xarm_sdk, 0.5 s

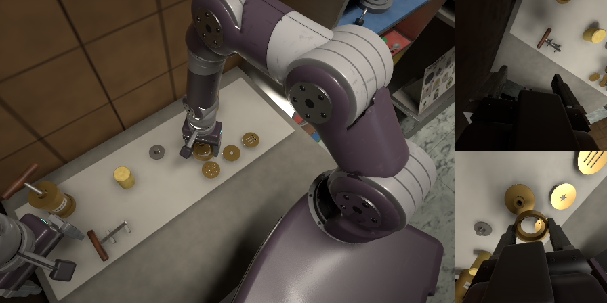R 407 -276 82, -1 0 -100, -95 -31 1, 67. L 459 131 262, 0 0 -100, 0 -100 0, 94. Base. Camera 185 44 822, 19 -42 -89, -86 -50 5
right.set_servo_cartesian([407.2, -276.2, 82.2, 179.6, -0.1, -72.0])
right.set_gripper_position(604)
left.set_servo_cartesian([458.7, 131.3, 262.1, -179.9, 0.1, 0.0])
left.set_gripper_position(850)
base.move(0.0, 0.0, 0.0)

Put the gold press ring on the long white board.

right.set_servo_cartesian([449.8, -187.5, 58.9, 179.9, 0.1, -69.7])
right.set_gripper_position(506)
left.set_servo_cartesian([458.7, 132.4, 261.9, -180.0, 0.1, 0.0])
base.move(0.1, 0.0, 0.0)
